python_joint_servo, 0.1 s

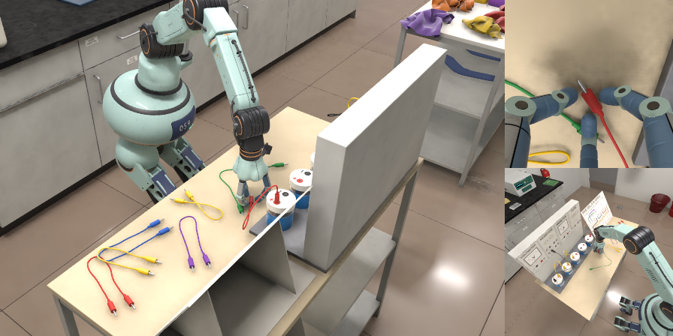R joints 32 42 78 7 51 -3, 479 -317 17, 0 0 -100, 84 -55 0, 28, tips 0 -22 147, 19 11 147, -19 11 147. Torso joints 205. Base. Camera 1004 -1303 984, -37 70 -61, 88 48 2
arm.servo_j([0.563, 0.734, 1.364, 0.126, 0.897, -0.053])
arm.gripper.move(0.028)
arm.move_thumb(0.000, -0.022, 0.147)
arm.move_index(0.019, 0.011, 0.147)
arm.move_middle(-0.019, 0.011, 0.147)
torso.move(0.205)
base.move(0.000, 0.000, 0.000)

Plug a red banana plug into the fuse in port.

arm.servo_j([0.562, 0.738, 1.366, 0.127, 0.891, -0.053])
arm.move_index(0.020, 0.012, 0.147)
